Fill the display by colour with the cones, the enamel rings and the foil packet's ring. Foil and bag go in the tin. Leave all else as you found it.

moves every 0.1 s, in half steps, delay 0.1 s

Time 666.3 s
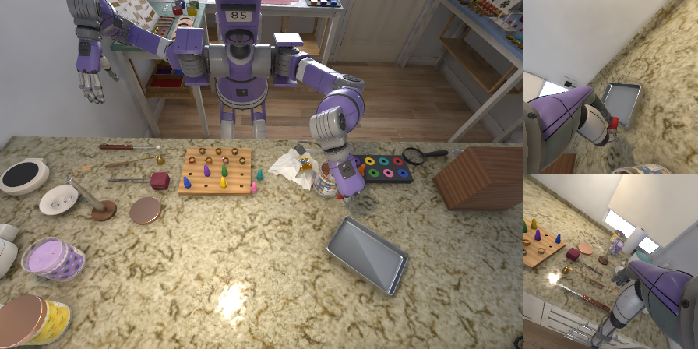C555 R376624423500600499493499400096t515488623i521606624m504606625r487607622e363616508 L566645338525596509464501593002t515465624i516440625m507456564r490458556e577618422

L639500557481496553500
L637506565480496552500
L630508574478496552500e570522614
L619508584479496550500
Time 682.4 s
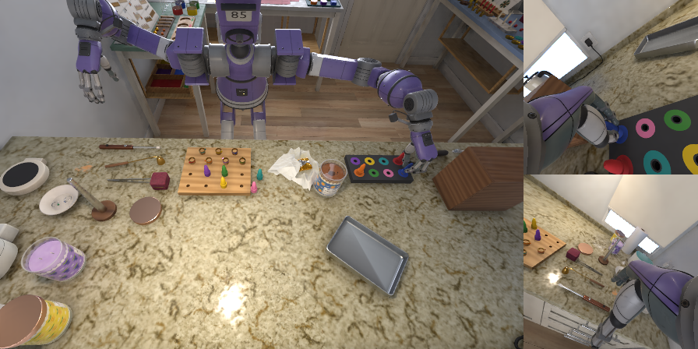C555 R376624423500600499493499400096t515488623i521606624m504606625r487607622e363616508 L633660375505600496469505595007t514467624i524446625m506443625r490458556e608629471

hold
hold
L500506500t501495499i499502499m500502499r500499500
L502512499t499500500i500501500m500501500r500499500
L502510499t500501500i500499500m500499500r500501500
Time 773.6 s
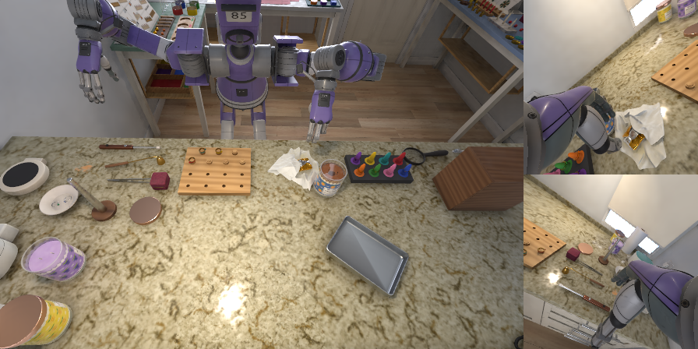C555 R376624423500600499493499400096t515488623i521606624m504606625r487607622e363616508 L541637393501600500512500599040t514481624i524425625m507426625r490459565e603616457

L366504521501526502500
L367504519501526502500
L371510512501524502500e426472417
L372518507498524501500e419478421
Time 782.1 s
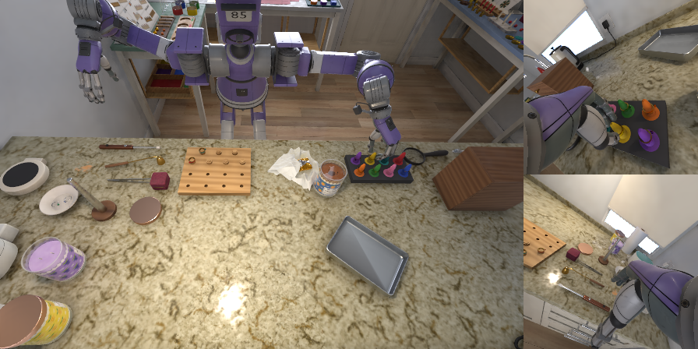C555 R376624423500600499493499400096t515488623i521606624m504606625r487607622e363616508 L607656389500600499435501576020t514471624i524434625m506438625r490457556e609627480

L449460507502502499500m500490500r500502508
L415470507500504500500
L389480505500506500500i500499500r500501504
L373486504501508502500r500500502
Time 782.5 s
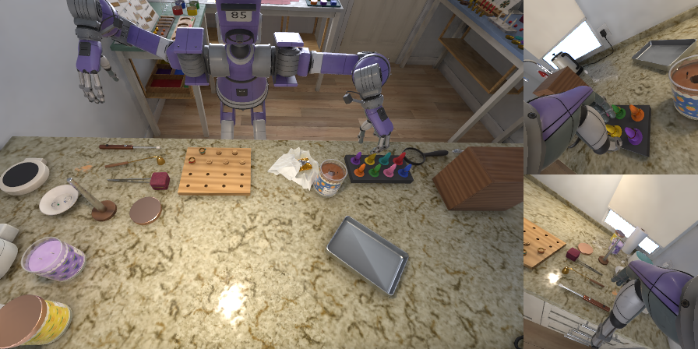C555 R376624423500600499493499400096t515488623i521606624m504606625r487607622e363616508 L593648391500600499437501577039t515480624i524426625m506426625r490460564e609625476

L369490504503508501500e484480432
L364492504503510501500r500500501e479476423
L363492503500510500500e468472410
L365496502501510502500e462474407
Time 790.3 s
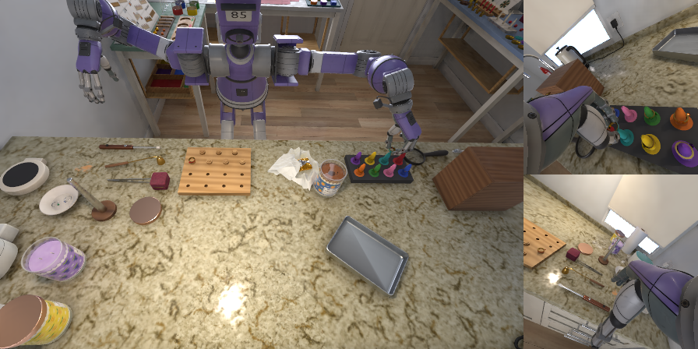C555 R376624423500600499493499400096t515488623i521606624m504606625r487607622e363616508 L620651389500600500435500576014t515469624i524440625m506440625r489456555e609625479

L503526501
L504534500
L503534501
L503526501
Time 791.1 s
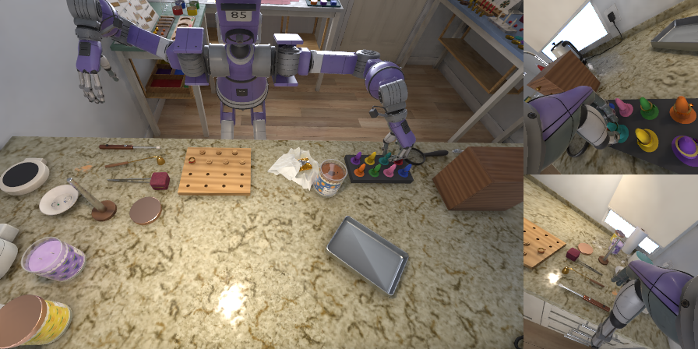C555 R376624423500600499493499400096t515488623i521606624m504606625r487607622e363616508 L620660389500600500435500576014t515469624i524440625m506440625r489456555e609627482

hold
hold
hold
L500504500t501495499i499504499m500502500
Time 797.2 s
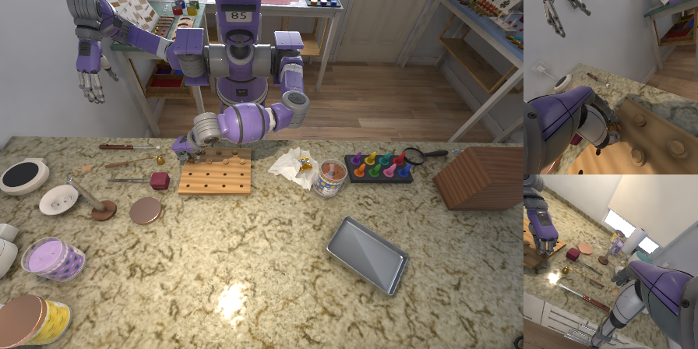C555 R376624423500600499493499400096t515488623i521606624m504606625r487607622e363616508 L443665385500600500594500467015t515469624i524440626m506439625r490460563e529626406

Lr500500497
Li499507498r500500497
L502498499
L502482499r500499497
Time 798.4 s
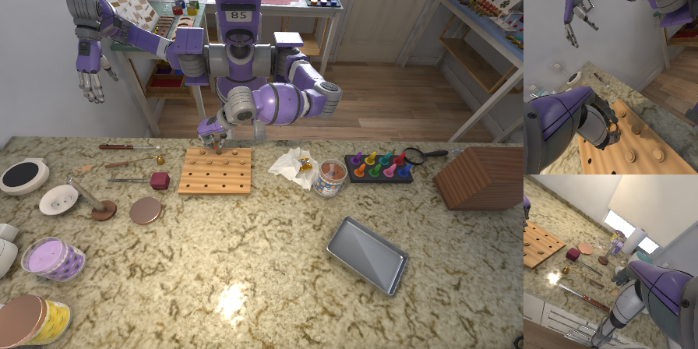C555 R376624423500600499493499400096t515488623i521606624m504606625r487607622e363616508 L468650390500600499598500482014t515469624i524441626m506440625r490458556e557618412

L638484521503474501500e622502576
L640488516502472499500e614506586
L638492512502472499500e598508590
L637494511502470499500e588510598
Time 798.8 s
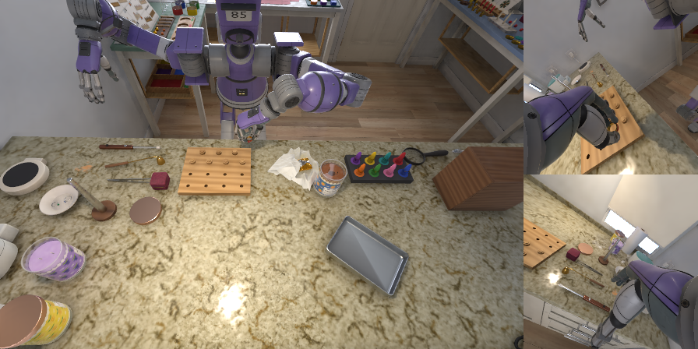C555 R376624423500600499493499400096t515488623i521606624m504606625r487607622e363616508 L497646395499600499600501501014t515469624i524441626m506440625r490458556e583619427

L637498511502470499500e576512600
L637500506502470499500e562514599
L638500499502468499500e551514595
L634500496502468499500e537510587
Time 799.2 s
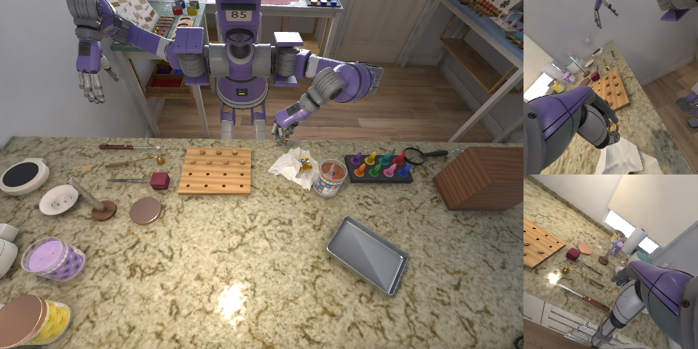C555 R376624423500600499493499400096t515488623i521606624m504606625r487607622e363616508 L526646397499600499597501524014t515469624i524441626m506440625r490458556e600621449

L631500496502468499500
L637502497501470497500
L642502499501470497500
L642502499499470498500
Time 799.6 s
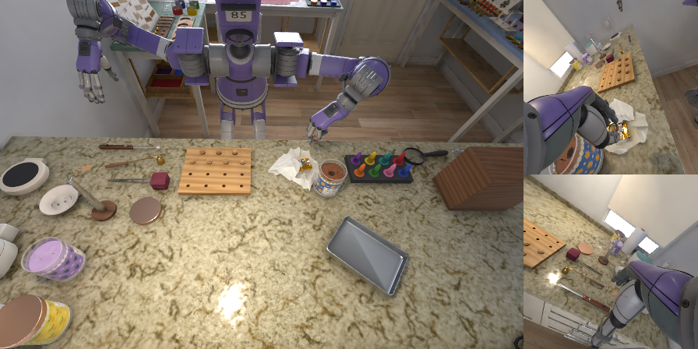C555 R376624423500600499493499400096t515488623i521606624m504606625r487607622e363616508 L555646396499600500589501545014t515469624i524441626m506440625r490458556e607624466

L637500497500470500500
L638504492502470499500
L638508487501472497500
L640510486501474497500
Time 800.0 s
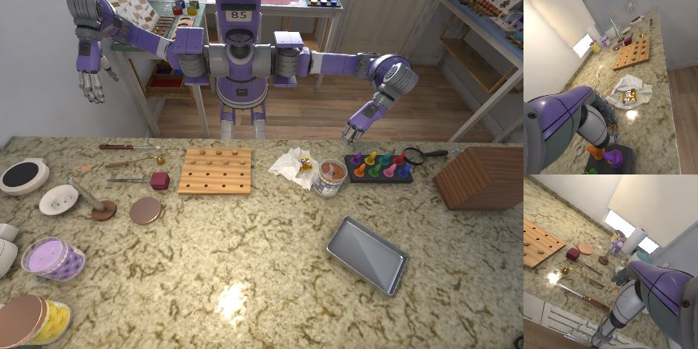C555 R376624423500600499493499400096t515488623i521606624m504606625r487607622e363616508 L584646395499600500577501564014t515469624i524441626m506440625r490458556e609625476

L637508486499476498500
L631506482499478498500
Re500500500 L623504480501480497500e491486453
L599506481501486497500
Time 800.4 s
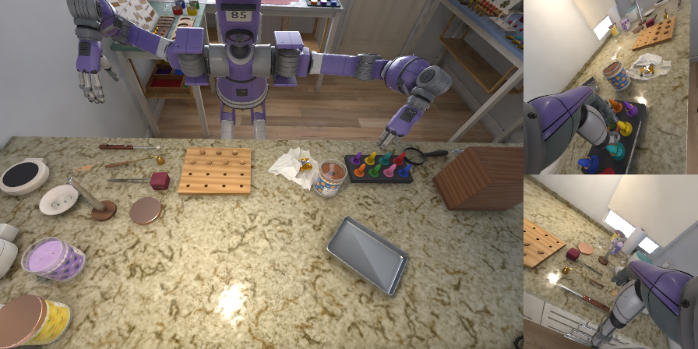C555 R376624423500600499493499400096t515488623i521606624m504606625r487607622e363616508 L614648392499600500564501577014t515469624i524441626m506440625r490458556e608625472

L578504481499488498500
L551510484501492497500
L528514489
L512510493
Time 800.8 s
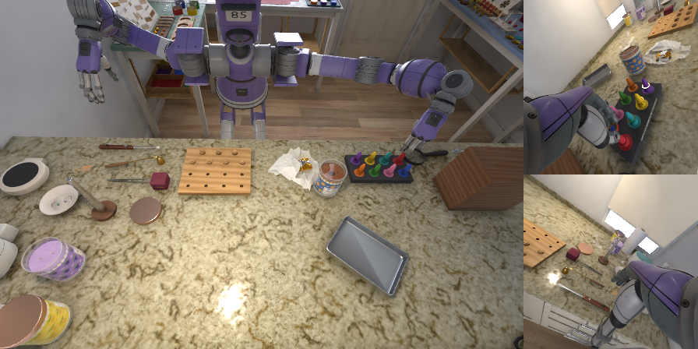C555 R376624423500600499493499400096t515488623i521606624m504606625r487607622e363616508 L631649389498600500557501582014t515469624i524441626m506440625r490458556e605622461

hold
L499500498499500498500
L500500500
hold
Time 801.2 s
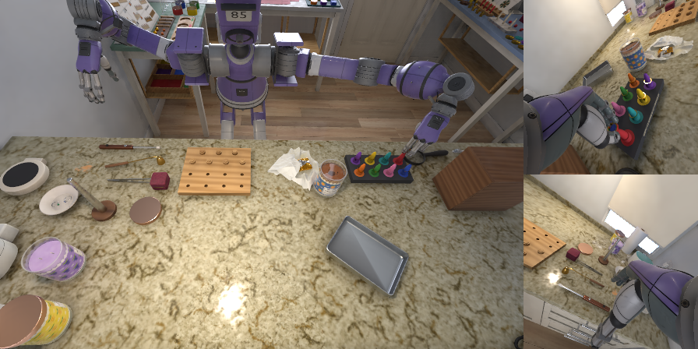C555 R376624423500600499493499400096t515488623i521606624m504606625r487607622e363616508 L633651389500600500557500582014t515469624i524441626m506440625r490458556e605622460

L500502500
L499514498
L498526501
L497530504
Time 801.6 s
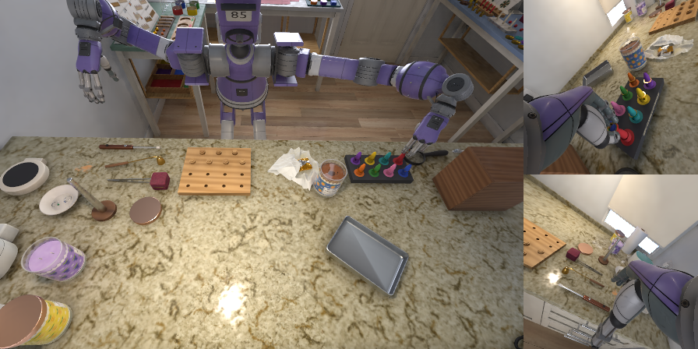C555 R376624423500600499493499400096t515488623i521606624m504606625r487607622e363616508 L633652389500600500557500582014t515469624i524441626m506440625r490458556e605623460

L496530502
L498526501
L499522498
L500516500
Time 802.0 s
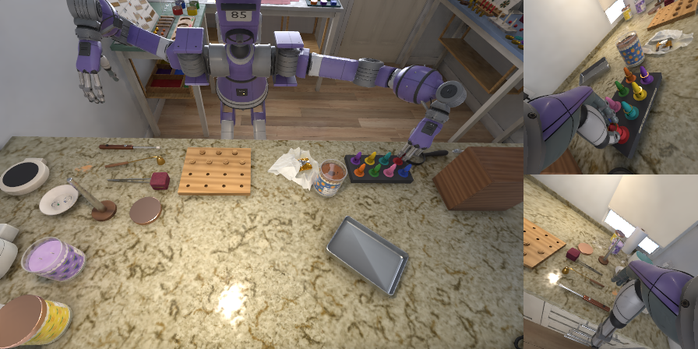C555 R376624423500600499493499400096t515488623i521606624m504606625r487607622e363616508 L632658389500600500557500582014t515469624i524441626m506440625r490458556e606625463

L500512500
hold
L500502500
hold
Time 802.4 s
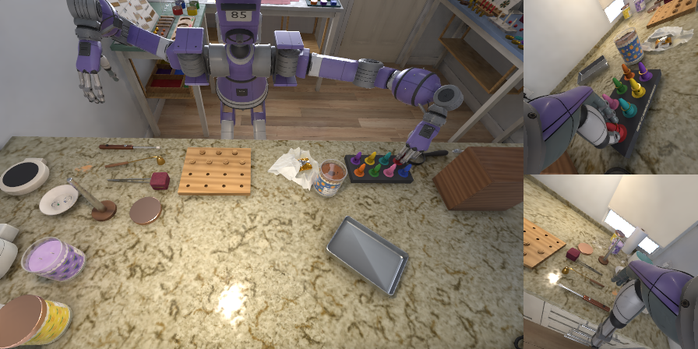C555 R376624423500600499493499400096t515488623i521606624m504606625r487607622e363616508 L632661389500600500557500582014t515469624i524441626m506440625r490458556e606626464

hold
L500504500t501494499i499503499m500503499
L501506502t500499500i500501500m500501500
Lt500501500i500499500m500499500
L502498499t500501500i500498500m500498500
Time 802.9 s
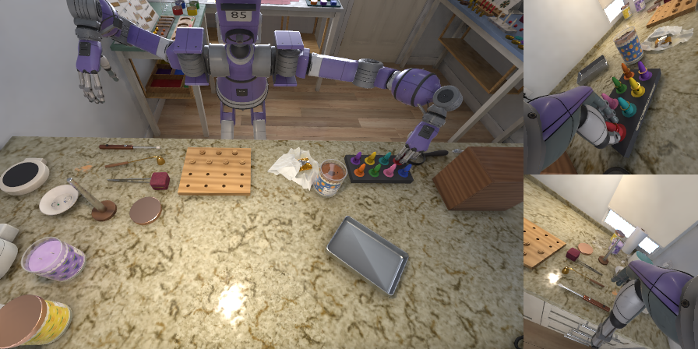C555 R376624423500600499493499400096t515488623i521606624m504606625r487607622e363616508 L633661389500600500557500582016t516471625i524440626m506439626r490458556e606627464

L501482497t500502500i500497500m500497500
L498462496t500502500i500497500m500497500
L491446500500498500500t500508500i500489500m500491500r500501504
L480440506500494500500t500513500i500485500m500487500r500501505
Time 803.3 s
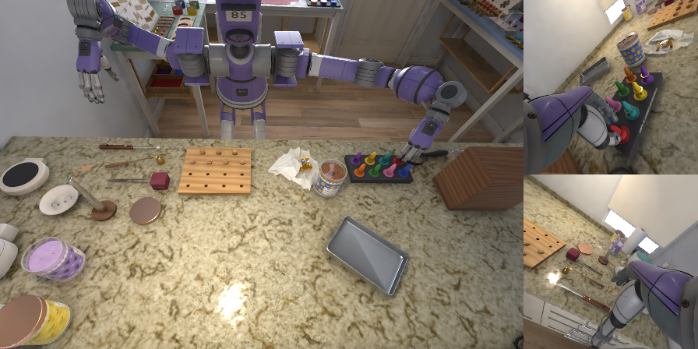C555 R376624423500600499493499400096t515488623i521606624m504606625r487607622e363616508 L632656389500600500557500582021t515473625i524437626m506436626r490458556e606625463

L451444515500490500500t500510500r500502507
L419454518500486500500t500505500r500501506
L393470521500482500500
L378482518501478502500
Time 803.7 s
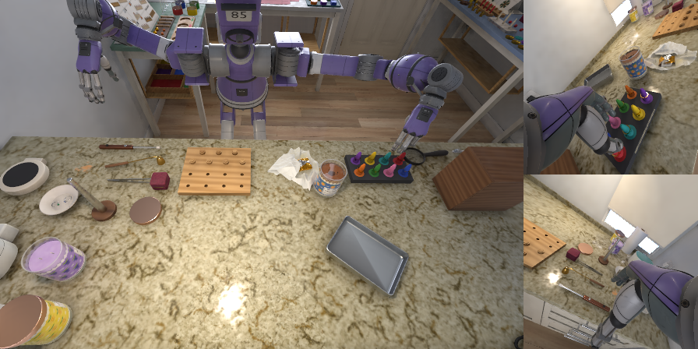C555 R376624423500600499493499400096t515488623i521606624m504606625r487607622e363616508 L620645392501600500549500587045t515483625i524423626m507424626r490460564e608624471

L371488512501474502500r500500501
L373490504499474503500r500500501
L370492499499472503500
L373496495499472503500
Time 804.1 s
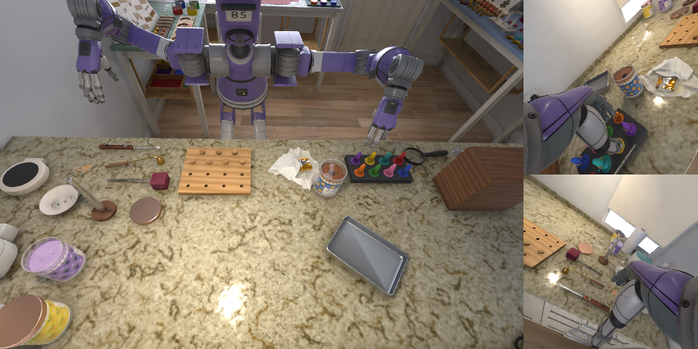C555 R376624423500600499493499400096t515488623i521606624m504606625r487607622e363616508 L594642394501600500532500595045t515483625i524423626m507424626r490460566e609625482

L371500492499470503500
Re501500502 L376502489501470502500e494488446
L377506482501472502500e489480429
L376510476500472500500e480480404
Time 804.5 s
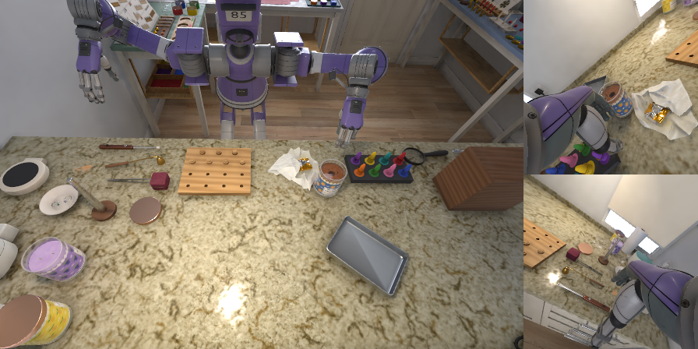C555 R376624423500600499493499400096t515488623i521606624m504606625r487607622e363616508 L567642392501600500511500599045t515483625i524423626m507424626r490460566e609624475

L377518468501472502500e468480388
L381522464499474503500
L391530461498476501500
L407540461500480500500
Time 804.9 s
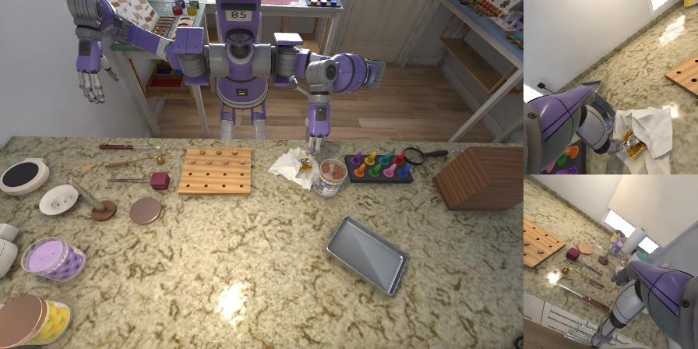C555 R376624423500600499493499400096t515488623i521606624m504606625r487607622e363615508 L541646385500600500492500600045t515483625i524423626m507424626r490460566e602620453

L432548466501486502500
L459552474498490501500
L481544485498494501500
L493534495e497510495
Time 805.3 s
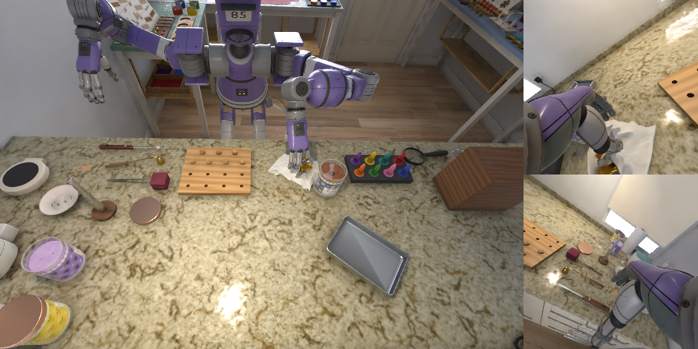C555 R376624423500600499493499400096t515488623i521606624m504606625r487607622e363615508 L529656378500600500482500598045t515483625i524423626m507423626r490460566e592621436

Le501500502
L500504500
hold
hold
L503516501500498500500
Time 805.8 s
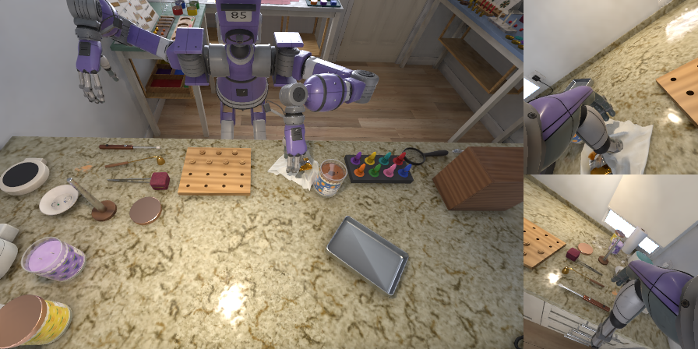C555 R376624423500600499493499400096t515488623i521606624m504606625r487607622e363616508 L528659378500600500481500598045t515483625i524423626m507423626r490460566e592622436

L503532501
L502542499
L501538497
L499532498
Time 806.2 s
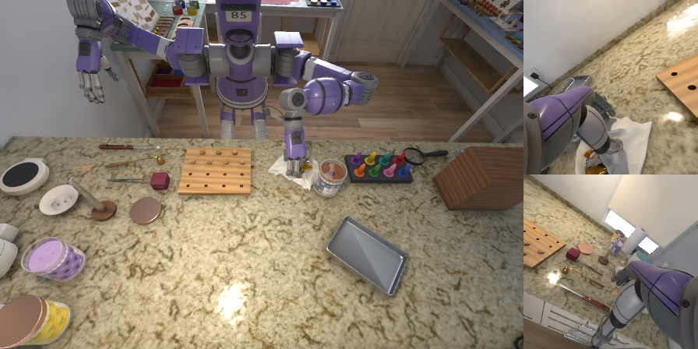C555 R376624423500600499493499400096t515488623i521606624m504606625r487607622e363616508 L528665378500600500480500598045t515483625i524423626m507423626r490460566e592625436

L498526501
hold
hold
L500500500
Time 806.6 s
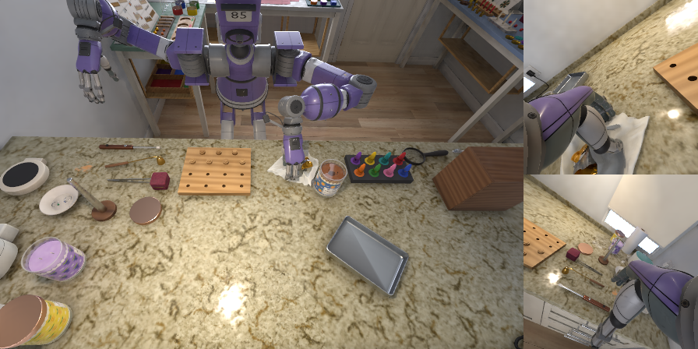C555 R376624423500600499493499400096t515488623i521606624m504606625r487607622e363616508 L528670378500600500480500598045t515483625i524423626m507424626r490460566e592628436

hold
Lt500499500i499502500m500501500
Lt500494500i499507500m500506500
hold
L500498500i500507500m500506500
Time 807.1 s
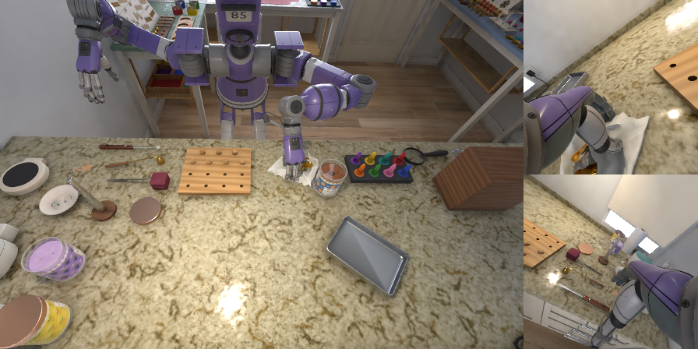C555 R376624423500600499493499400096t515488623i521606624m504606625r487607622e363616508 L528670378500600500480500598039t515481625i524427626m507427626r490460566e592628436

Lt500495500i500507500m500506500
Lt500495500i500507500m500506500
Lt500495500i500507500m500506500
Lt500495499i500507499m500506499
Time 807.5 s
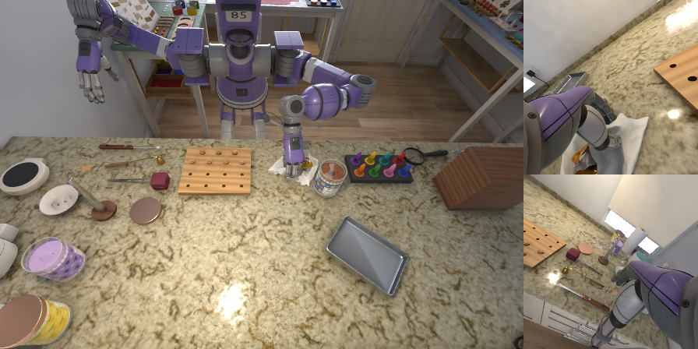C555 R376624423500600499493499400096t515488623i521606624m504606625r487607622e363616508 L528670378500600500480500598025t515475625i523435626m506434626r490460566e592628436

Lt499495499i500507499m500506499
Lt499495500i500507500m500506500
Li500505500m500505500
Lt500497500i500505500m500505500
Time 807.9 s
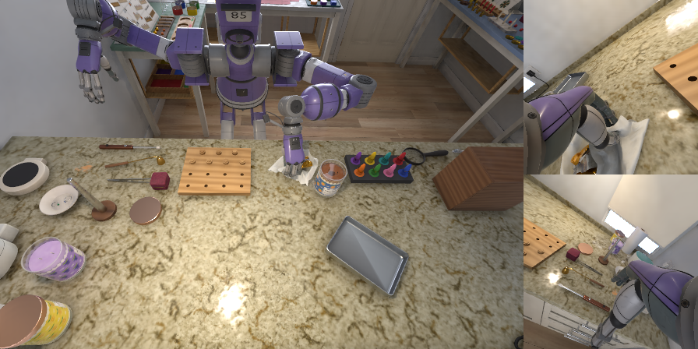C555 R376624423500600499493499400096t515488623i521606624m504606625r487607622e363616508 L528670378500600500480500598012t515469624i524443626m507441626r490460566e592628436

Lt500495500i500506500m500506500
Lt500494500i500506500m500505500
Li500507499m500506500
Lt500494500m500506500
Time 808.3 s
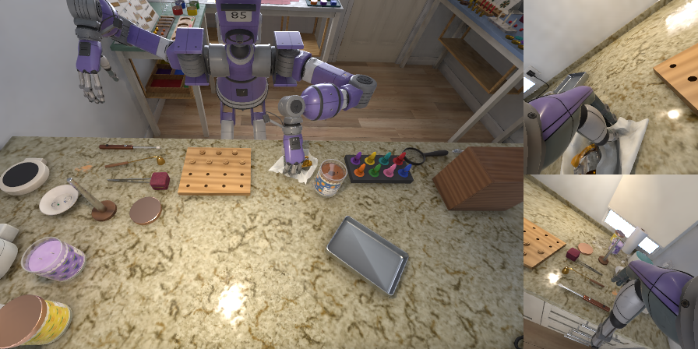C555 R376624423500600499493499400096t515488623i521606624m504606625r487607622e363616508 L528670378500600500480500598002t515465625i524449626m507447626r490460566e592628436

L502500499t500493500m500506500
Lt500492499
L502498499t501493498i499502499m499504498
L500498500t501488496i498504498m499507496r500500499
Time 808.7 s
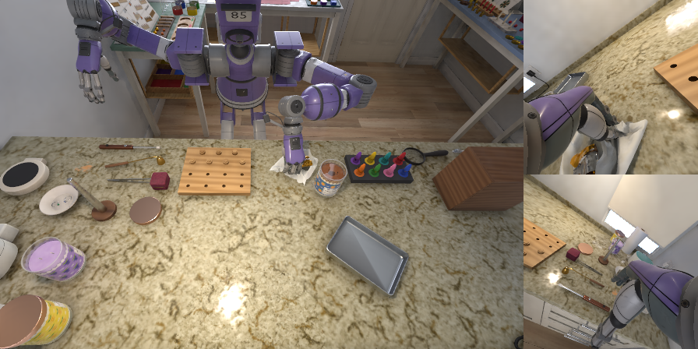C555 R376624423500600499493499400096t515488623i521606624m504606625r487607622e363616508 L528670378500600500480500598000t514464626i524452625m507450627r490460566e592628436

Lt502484494i498506497m499509495r500500497
Lt502482495
Lt502482494m498508496r500500497
Lr500500497
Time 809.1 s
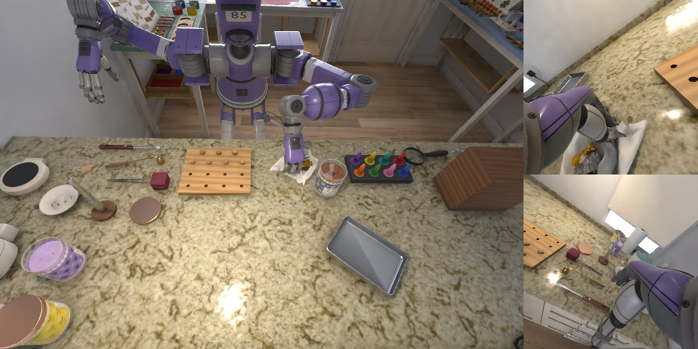C555 R376624423500600499493499400096t515488623i521606624m504606625r487607622e363616508 L528670378500600500480500598000t514464626i524454624m508451627r490460563e592627436

L500498500
L499494498r500500497
L495490496r500499497
L489488488
